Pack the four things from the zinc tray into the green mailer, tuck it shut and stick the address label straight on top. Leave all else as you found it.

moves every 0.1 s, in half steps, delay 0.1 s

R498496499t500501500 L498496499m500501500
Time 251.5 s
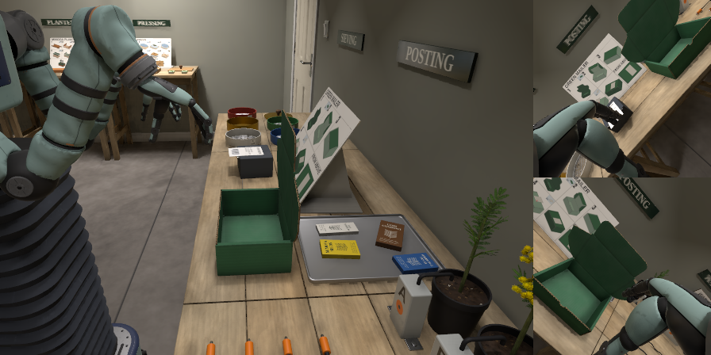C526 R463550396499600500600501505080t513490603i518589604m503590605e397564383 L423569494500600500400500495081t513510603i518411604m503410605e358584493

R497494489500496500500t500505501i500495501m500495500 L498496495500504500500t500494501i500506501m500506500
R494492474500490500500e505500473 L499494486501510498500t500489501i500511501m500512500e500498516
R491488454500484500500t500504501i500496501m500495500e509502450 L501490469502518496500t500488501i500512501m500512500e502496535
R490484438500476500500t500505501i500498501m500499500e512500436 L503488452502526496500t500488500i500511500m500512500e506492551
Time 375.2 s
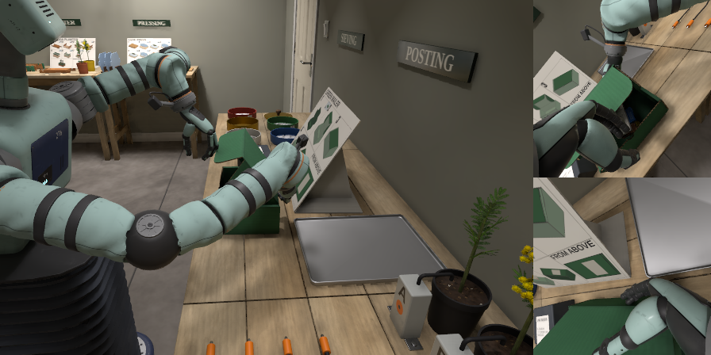C526 R508594443458519589547588503076t513495605i518584605m503584605e458576355 L459578444479598501402479501028t512480604i518441605m503437606e428532517

L519538503498500495500m500495500
R495496502500500500500 L519532503m500499500
Rm499496500 L520524501499500502500m501501500
L516516500500500496500m501503499
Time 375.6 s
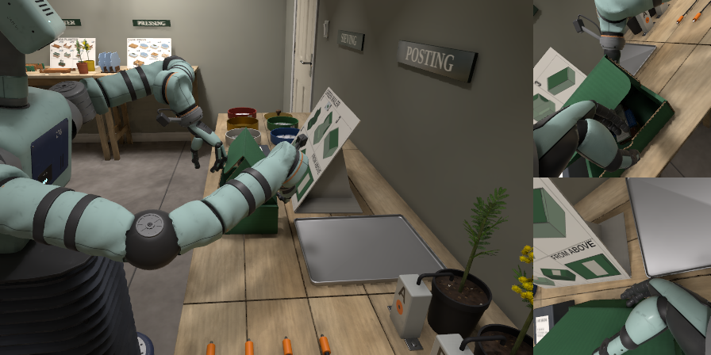C526 R508594443459520589548588503075t513495605i518584605m501582606e458576354 L464586444482598500402482501030t512480604i518441605m503433607e430538517

L510510499500500487500m501504499
Rm500498500 L508510498499500481500m501504499
L508510498499500481500m500503500
Rm500498500 L503504499499500488500m500502500
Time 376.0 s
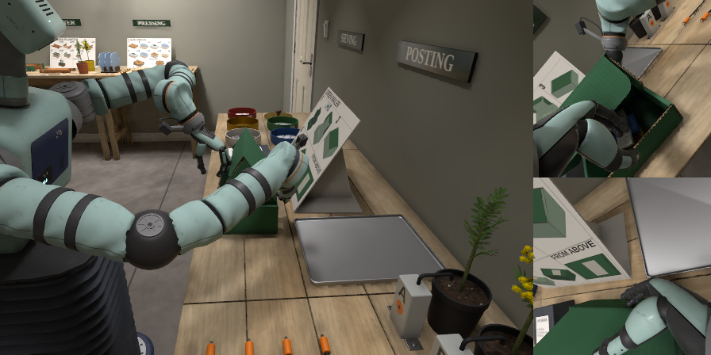C526 R508594443458519589548588503075t513495605i518584605m501582606e458576355 L467589444492600500400492501027t512480604i518441605m504439605e430542518

Rm501498500 L500500500m500501500
Lm500501500
Rm501499500
R496498500501500498500m501500500
R493500501501502494500m501500500
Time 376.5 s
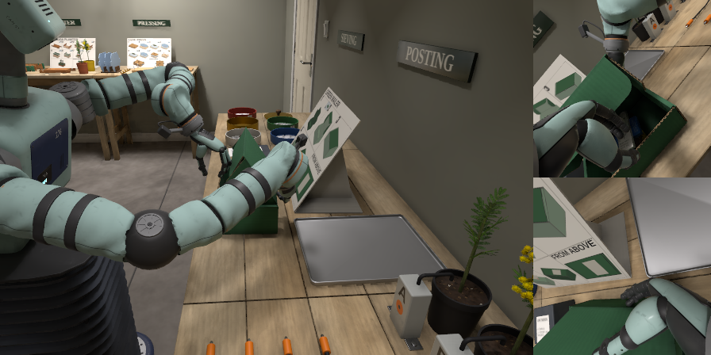C526 R507594443458519589547588503075t513495605i518584605m502582605e458576355 L468590444496600500400496501026t512480604i518441605m504441605e430543518

R489502499500502487500 L498500499500500500500
R485502499502502476500m501501500 L493504501500502496500
R483502498501500469500 L490510501500502491500
R484502500501500469500 L488522501501502482500
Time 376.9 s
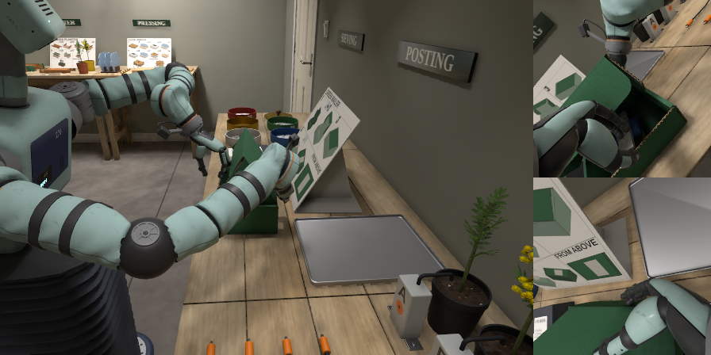C526 R506595443462523590557582503076t514495605i518584605m504582605e456578350 L467590444498600500400498502026t512480604i518441605m504442605e430543518

R486502501503500470500 L487532500500502470500
R486502501502498471500t495501499m499501500 L489534499500500466500m500498500
R487504500502498471500t494501499 L494528499498500465500
R487504500501500473500t493501499 L496518500499500463500m500497500
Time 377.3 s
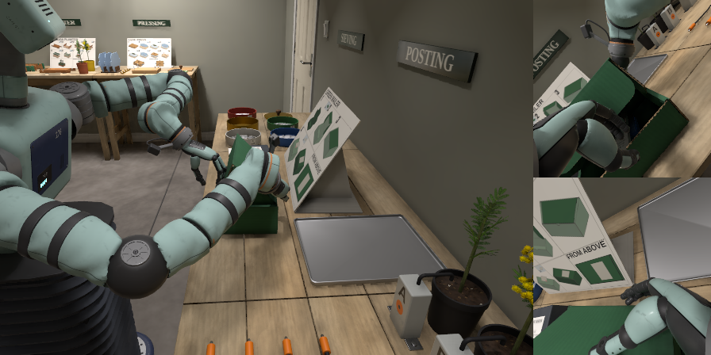C526 R504596443468530590574567504076t517494605i518584605m504583605e454582345 L466597444517599500401517503025t512480604i518441605m504443605e431550519

R488508501502500476500t492501499 L493512501499500463500
R488506501502500476500t491501500 L493508501499500463500m500496500
R489506499501500478500 L494508499498500465500m500496501
R492506498501500482500t491502500 L495508497500500466500
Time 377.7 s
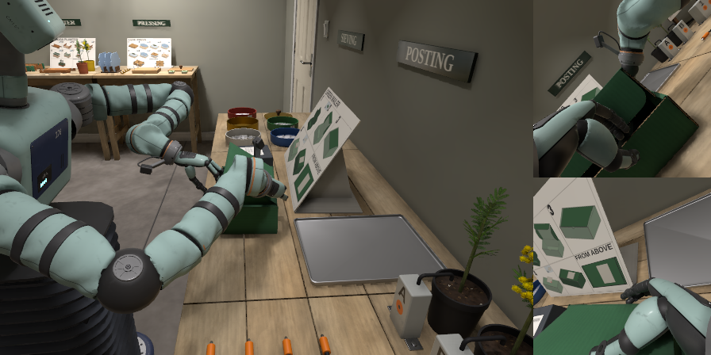C526 R502597443474534590585552505076t516495604i518584605m503584605e452585342 L466600444543590499410543502025t512480604i518441605m504443604e431560519

R494506499501500482500t490501500 L494506499501500469500m500496501
R496504500501500485500t489501499 L496504500501500473500
R496504500500500487500 L496502500500500479500m500496501
R494508499500500479500t489501499 L488496501499500488500e501508498
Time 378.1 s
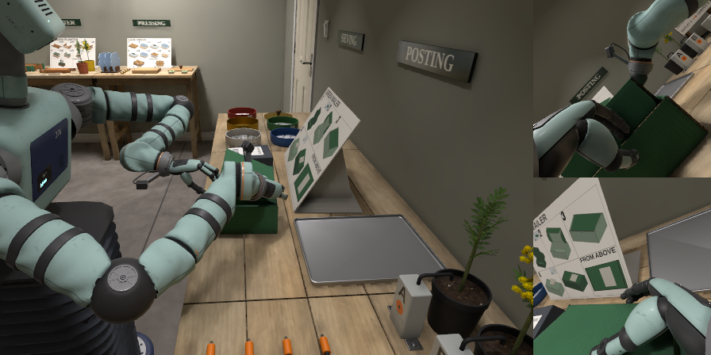C526 R501598443478536591591542505076t515495605i518584605m503584605e450588341 L465602444563577499423563502025t512480604i518441605m504443605e430570518

R494510499500500470500t489501499 L482488499m499495501
R494508499502498471500 L482476499m499498501
R492506498502498476500 L484466496m500502500e495506504
R492506498501500478500 L487462491499502502500e462596507
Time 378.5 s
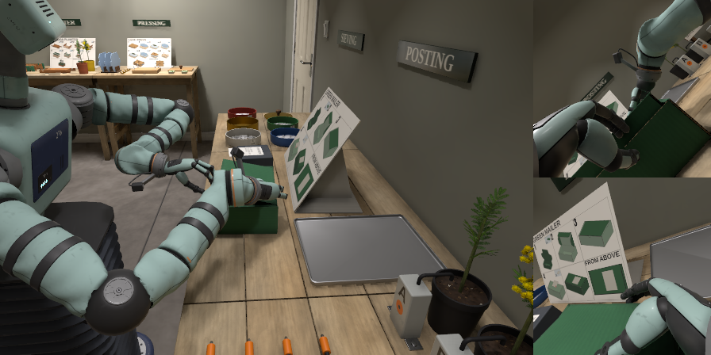C526 R501600443485539591596526505076t510495604i518584605m503584605e447593339 L463599444567574498426567502028t512480604i518441605m503438606e430572518

R494508499501500478500t494501500 L497452494500502500500e421690487
R494510499501500478500t495500500 L510446507e419680456
R496508500501500480500 L513446514e412662414
R496506500502500483500t497499499 L514454521e394656368
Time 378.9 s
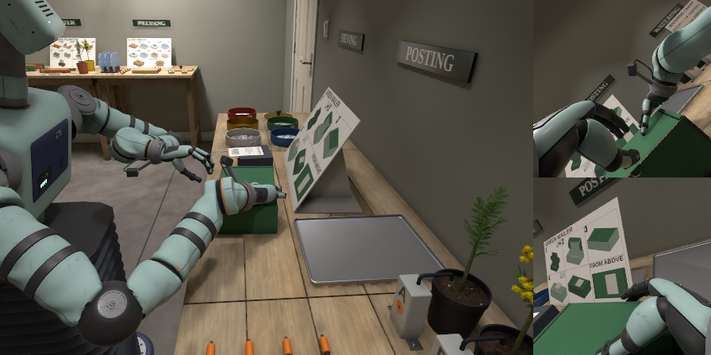C526 R500601443491541591599510505074t509497605i518584605m503584605e444598339 L462590444566575498425566503026t512480604i518441605m503441606e418602513

R496504500499500488500 L512470532500498496500e387626344
Rt494499499 L506488526500496496500e431562404
R500504504
hold
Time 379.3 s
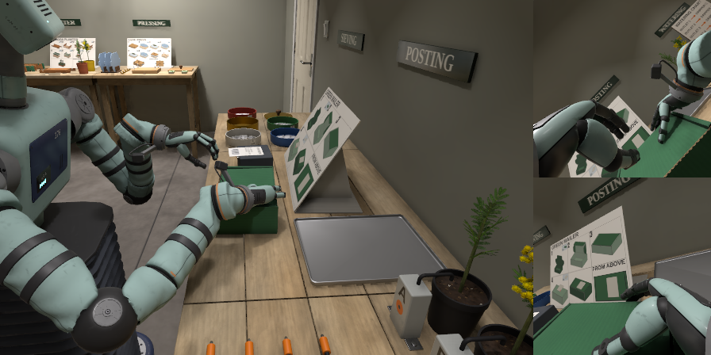C526 R499601442494541591600502506074t514497605i518584605m503584605e443600339 L465583448566575498425566502026t512480604i518441605m503441606e398627486

Rt493499499
Rt492499499
hold
Rt491499498
hold
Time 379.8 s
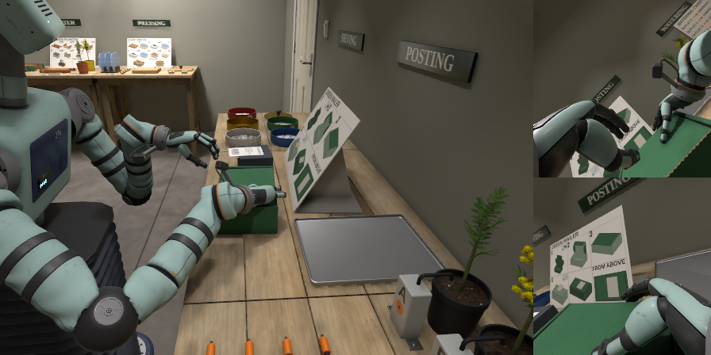C526 R500602442494541591600502506076t514495605i518584605m503584605e443600339 L465583449567574499426567502026t512480604i518441605m503441606e398627486

hold
Rt491500499
hold
hold
R502488501494502490500t490500499 L519498519501498498500t501505500i500495500m500496500e509490534
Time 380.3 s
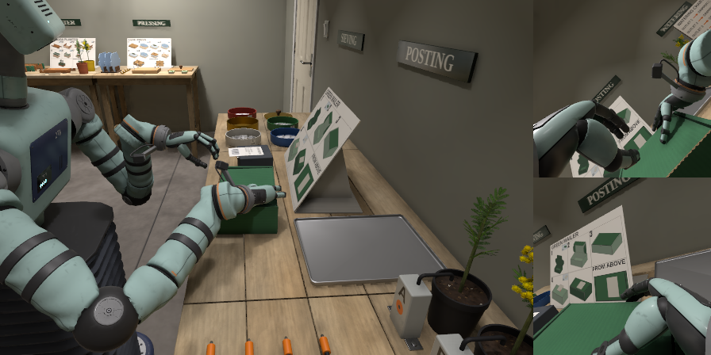C526 R500602443494541591600502506077t514494604i518584605m503584605e443600339 L465583449567574498426567502026t512480604i518441605m503441606e398627486

R505470498486504483500t494505500i500497500m500498500 L538500543501496498500e512484559
R504458488480506478500t500511501i500492500m500492500 L549502569499494497500e502482572
R496456473478506473500t505514501i500489500m500488500 L547502586500494496500e489482580
R488464455475504471500t504512501i500489500m500488500 L534502598501492494500e475482584
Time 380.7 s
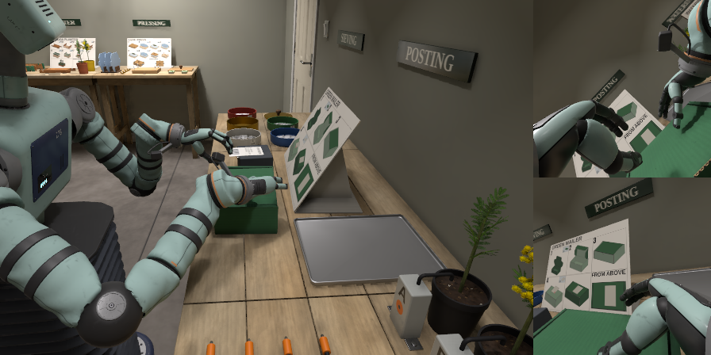C526 R501596440502551586599490503064t509501604i517578606m503579605e444598339 L474584460568573501427568500035t513485604i518437605m503437606e399624496

R482474445475504471500t502511500i500489500m500488500 L522502603501492494500e464482583
R483480452481504476500t501511500i500489500m500488500 L518500605500492496500e458480577
R488484464486504483500t501510500i500488500m500488500 L516504606500492496500e453478570
R494490481491502491500t500510500i500487500m500488500 L493510596501492494500e436486559
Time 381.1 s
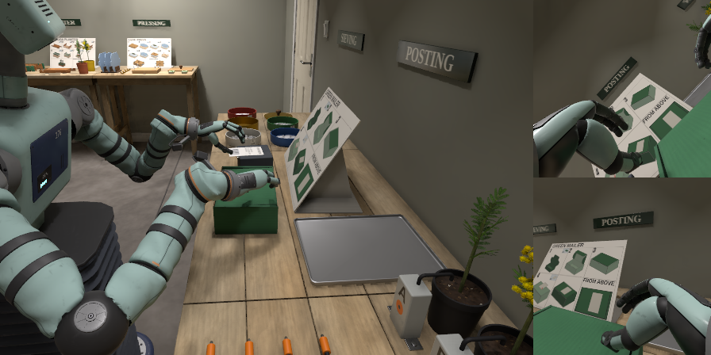C526 R498591430516562577596471503035t512515605i517563606m503563606e443594330 L480585483570571505429570496035t513485604i518436605m503437606e392620514

R497498494496500498500t500509500i500494500m500494500 L468516589500492496500e419492549
Rt500504500i500495500m500495500 L446518587500492496500e399492541
Rt500502500m500499500 L437520584501490494500e388490535
R497496501t500505498i500494499m500496499 L445516568500492496500e406490522
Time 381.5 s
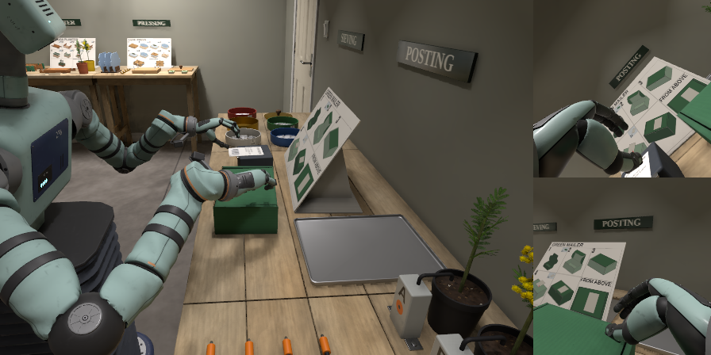C526 R498591428518564575595469503017t513524605i517554606m503554606e442593328 L472589503572568509432573492035t513485604i518436605m503437606e374617527

Rt500502500i500499500m500499500 L462512550501494498500e435492511
Rt500501500m500499500 L481504526501496498500
L493500508
L498498499
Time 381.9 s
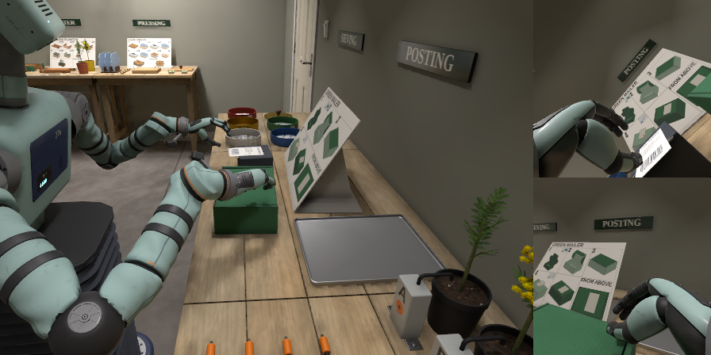C526 R498591428518564575595470503013t513526605i517552606m503552605e442593328 L466591513573567511434574490035t513485604i518436605m503437606e358615530

hold
hold
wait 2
L499496497
hold
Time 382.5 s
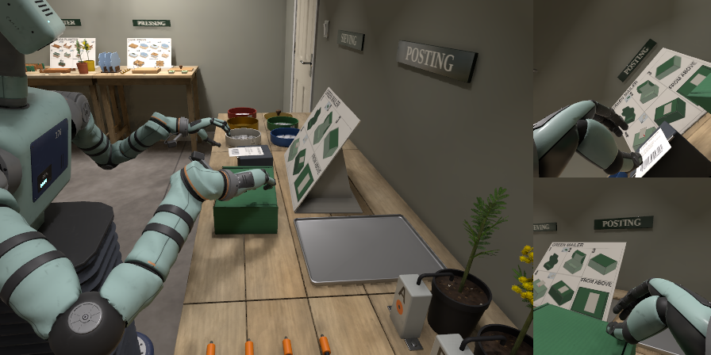C526 R498591428518564575595470503013t513526605i517552606m503552605e442593328 L466591513573567512434574490035t513485604i518436605m503437606e358615530

hold
hold
L507516504
L517534507
L519538508
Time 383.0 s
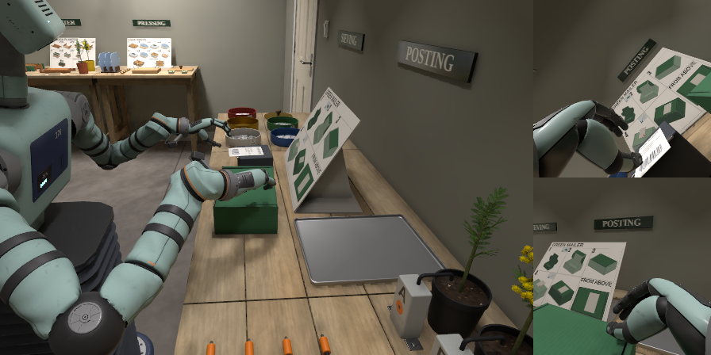C526 R498591428518564575595470503013t513526605i517552606m503552605e442593328 L466593513573567512434574490035t513485604i518436605m503437606e358616529

L518534505
L519522503
L519508503
L520498501
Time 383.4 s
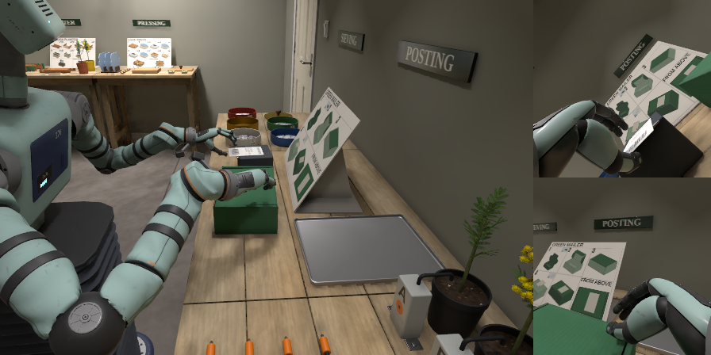C526 R498591428518564575595470503013t513526605i517552606m503552605e442593328 L471601514573567512434574490035t513485604i518436605m503437606e359618527

L519494499t500497500i500503500m500503500
L509494500t500495500i500505500m500506500
L497494501t500493500i500507500m500508500
L489494499t500489500i500511500
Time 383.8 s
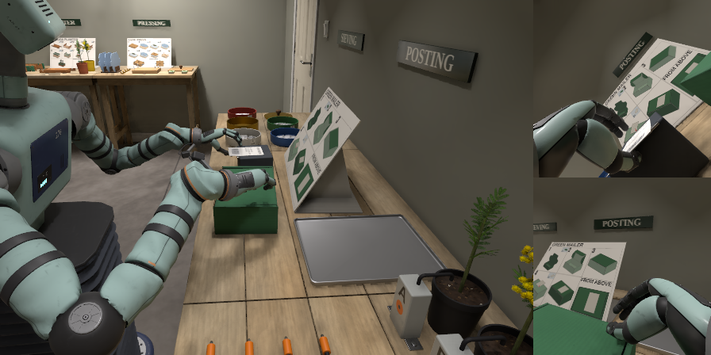C526 R498591428518564575595470503013t513526605i517552606m503552605e442593328 L475601515573567512434574490031t513483604i518439605m503440606e362619527

L489496499t500497500i500505500m500506500
L492498498t500497500i500506500m500506500
Lt500497500i500506500m500506500
L496498498m500505499
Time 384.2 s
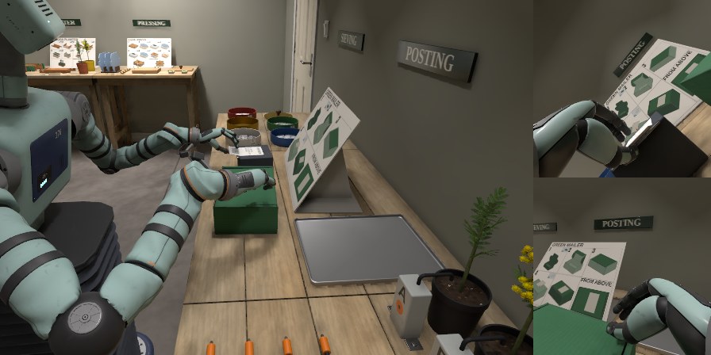C526 R498591428518564575595470503013t513526605i517552606m503552605e442593328 L473600515573567512434574490015t513476604i518448606m503448606e361618527

Lt500496500i500506499m500506499
Lt499496500i500506500m500506500
Lt499496500i500505500
Lt500496500m500503500
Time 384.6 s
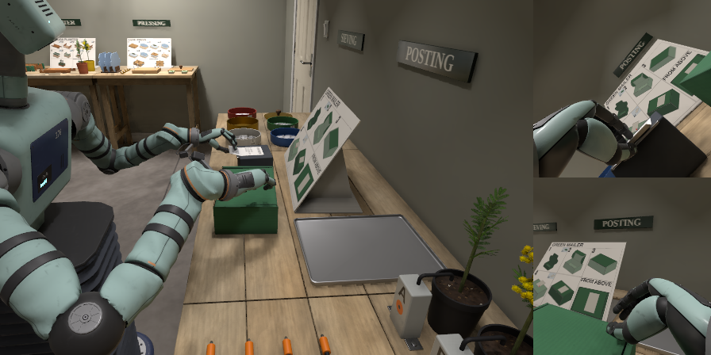C526 R498591428518564575595470503013t513526605i517552606m503552605e442593328 L473601514573567512434574490004t513471604i518455606m503455605e361619527

L498496499t500495500
L500488500t501495498i499505498m500502498
L502474501t501489495i499509496m500505497
L503456499t502485494i499512495m501506497
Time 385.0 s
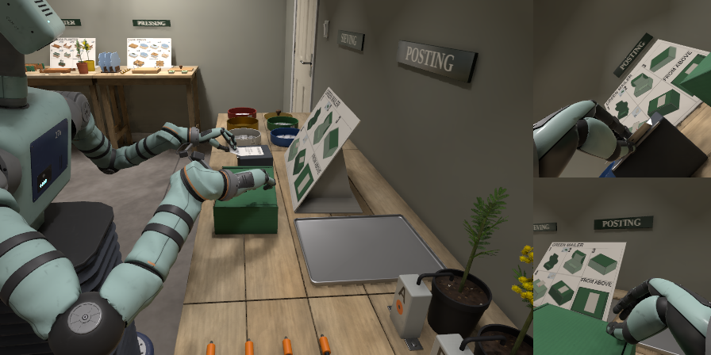C526 R498591428518564575595470503013t513526605i517552606m503552605e442593328 L473600515573567512434574490000t513469605i518457606m503457605e361618527

L503442499
L501428498
L498422495i496508496e545466531
L496422495t501486494e543462530
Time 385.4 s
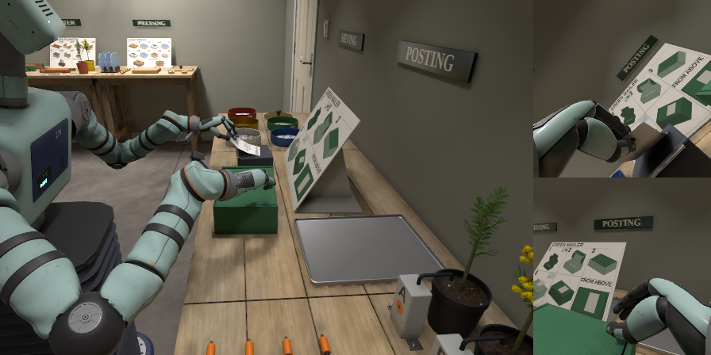C526 R498591428518564575595469503013t513526605i517552606m503552605e442593328 L474588515573567511434574490000t513468604i521461605m504458605e368614531

L495430497e537466524
L495456497e525480513
Le510494503
hold
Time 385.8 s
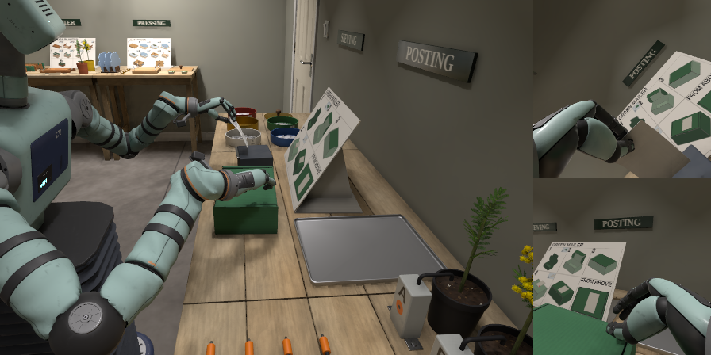C526 R498591428518564575595470503013t513526605i517552606m503552605e442593328 L474575514573567512434574490000t512467603i516459605m504458605e375607537

hold
L506494467
L515492435500502500500
L521492414500506500500
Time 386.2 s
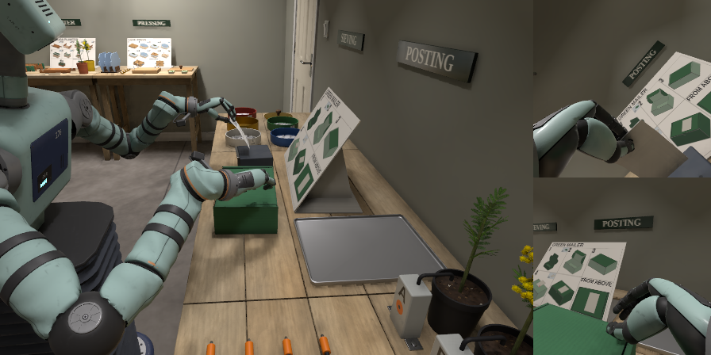C526 R498591428518564575595469503013t513526605i517552606m503552605e442593328 L474575511573567511434574490000t512467603i516459605m504458605e377608535

L525496400500506500500
L523498394500506500500
L523500394500508500500
L520502395500508500500e564512437
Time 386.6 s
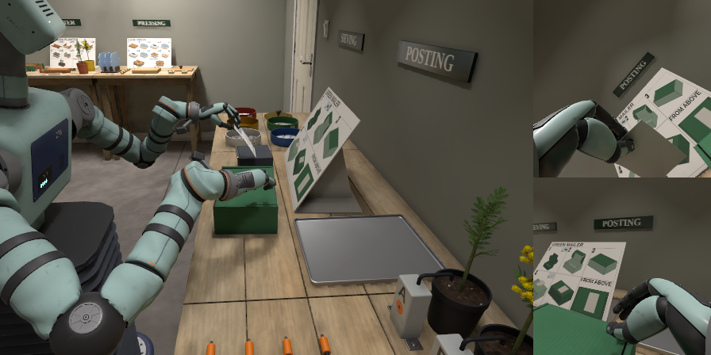C526 R498591428518564575595470503013t513526605i517552606m503552605e442593328 L480575491574567509433574492000t512467603i516459605m504458605e394613524

L518504394500506500500e558508434
L523502394500506500500
L526500396500508500500
L523504399500508500500
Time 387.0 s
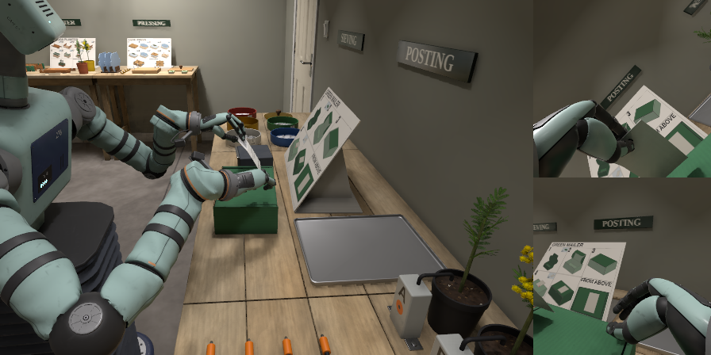C526 R498591428518564575595470503013t513526605i517552606m503552605e442593328 L485576467574567506433574495000t512467603i516459605m504458605e407615508

L517510409e529496445
L502520442498504499500e507502474
L484532475e483514502
L467540494499502497500
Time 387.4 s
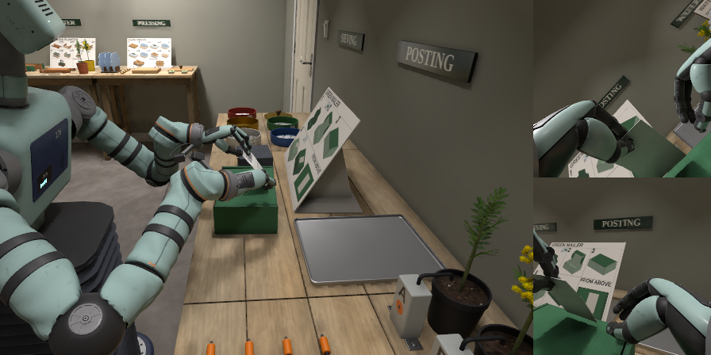C526 R498591428518564575595470503013t513526605i517552606m503552605e442593328 L489579448574567503433574498000t512467603i516459605m504458605e413615496

L459546501501502494500
L462550500501500489500
R496498503 L470550500499500488500
R497500514 L478544499500500491500t503487495i501510496m499506497
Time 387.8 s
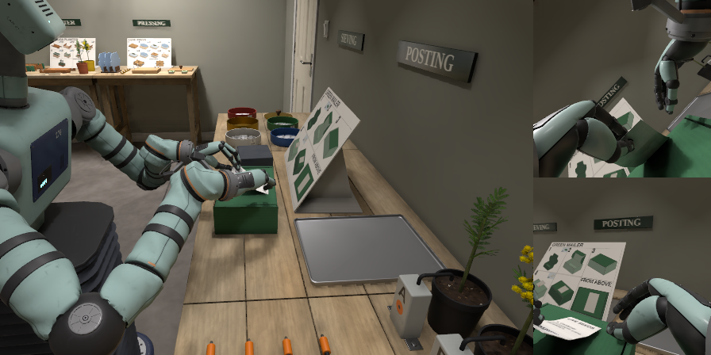C526 R498591428518564575595470503013t513526605i517552606m503552605e442593328 L481589447577563503437577498000t512467603i516459605m504458605e403621500

R496504525 L484534500499500493500
R497502519 L493518501500502496500e489500517
L497504501t502487495i499508497m501504498e501496512
L497498501500500500500e503498504
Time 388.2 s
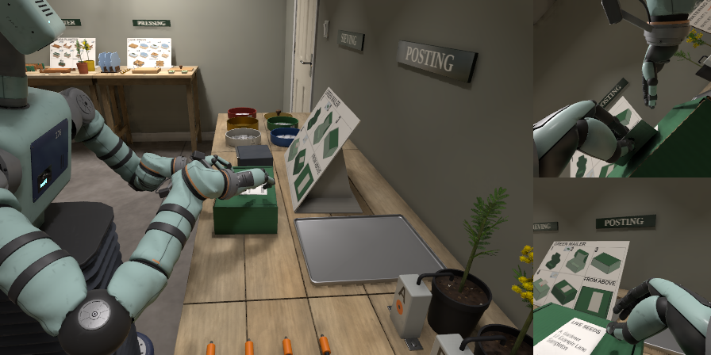C526 R498592432518564575595470503013t513526605i517552606m503552605e443595332 L478597447581559502441581499000t513467604i518459605m502459605e396623504

Le502498501
hold
hold
hold
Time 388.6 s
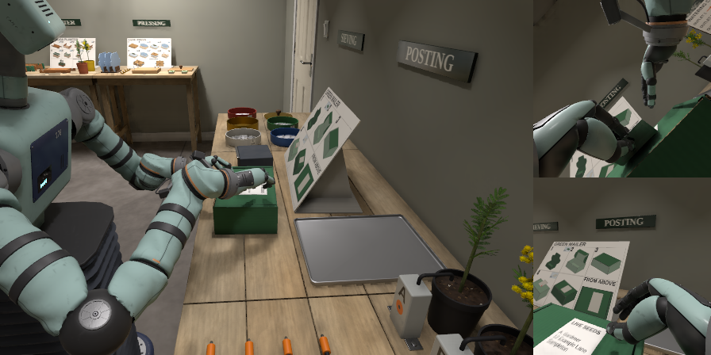C526 R497592432518564575595470503013t513526605i517552606m503552605e443595332 L478597447581559502441581499000t513467604i518459605m503458605e397623505

hold
L499496502
hold
hold
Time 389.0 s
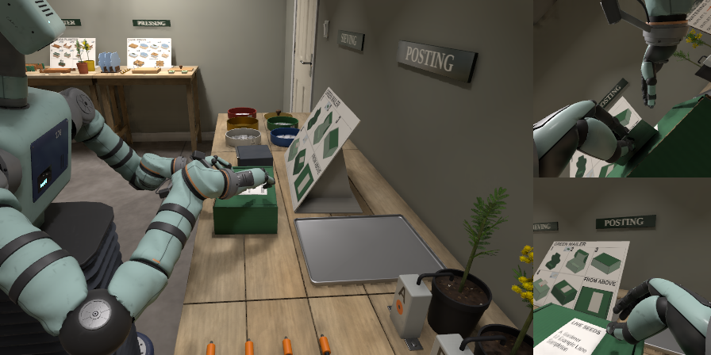C526 R498592432518564575595470503013t513526605i517552606m503552605e443595332 L478597447581559502441581499000t513467604i518459605m503458605e397623505

R496504532 L499498502503498499500
R497514564 L501498503504498500500
R497520578
R494520574 Lt500487495
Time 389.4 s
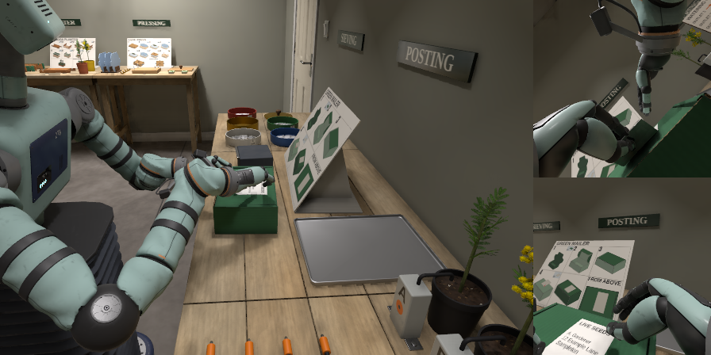C526 R497593438518564575595470503013t513526605i517552606m503552605e445597338 L478597448581559504441581500000t513467604i518459605m503458605e397623505

R494520545
R495522513
R498518499 L496496498503500499500
R499510497
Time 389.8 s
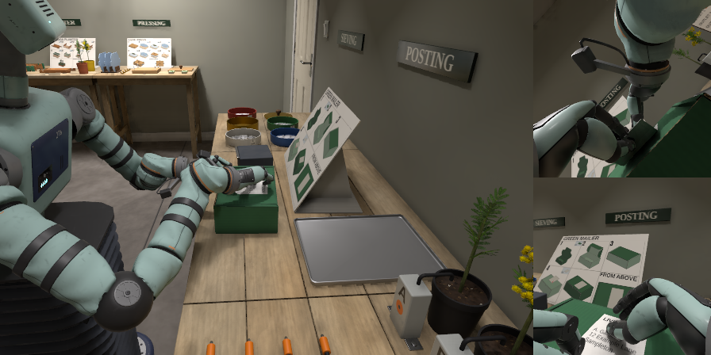C526 R497599449518564575595470503013t513527604i517552606m503552605e445602348 L479597448581559504441581500000t513467604i518459605m503458605e397623505

L500498500500500500500
Rt497498501
R500506500t496497501
hold
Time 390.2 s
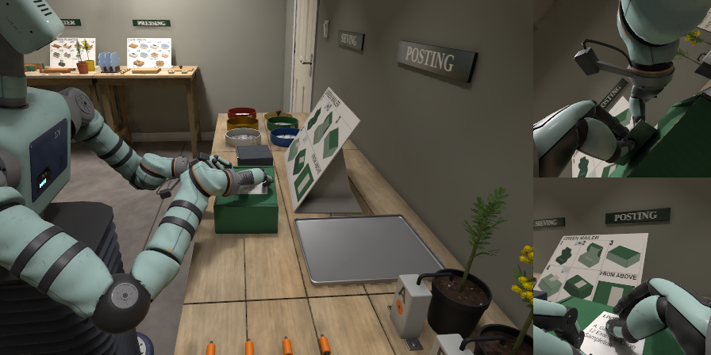C526 R497599448518564575595469503011t515528604i517552606m504553605e444602348 L478597448581559505441581500000t513467604i518459605m503458605e397623505

Rt495496501
Rt494496500
Rt494495500
Rt493495500 L501498498
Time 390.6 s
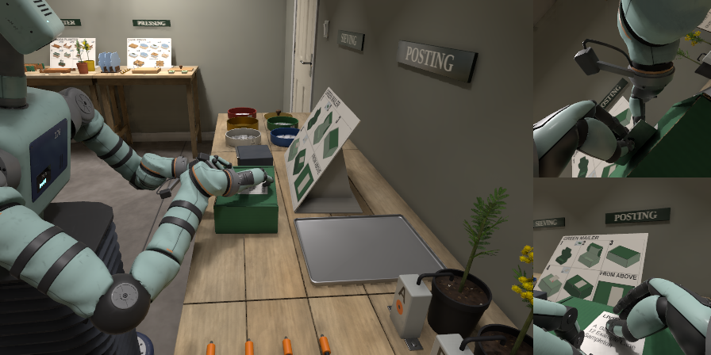C526 R497599448518564575595469503011t515528604i517552606m504553605e444602348 L478597448581559505441581500000t513467604i518459605m503458605e397623505

hold
Rt492495500
hold
hold
R501508503499502502500t491494501 Lt500493498i499504499m500502499
